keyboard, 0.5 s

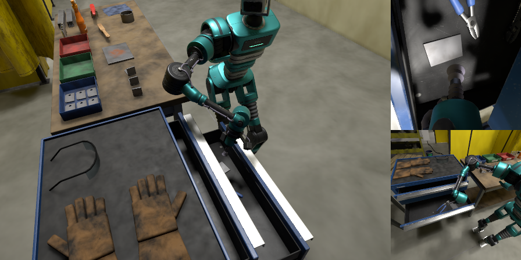R 71 837 714, -34 90 -27, -67 -44 -60, 40. Camera 946, -4 69 72, 100 6 0

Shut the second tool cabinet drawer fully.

> d89 r35 w11 k7 e4 j16
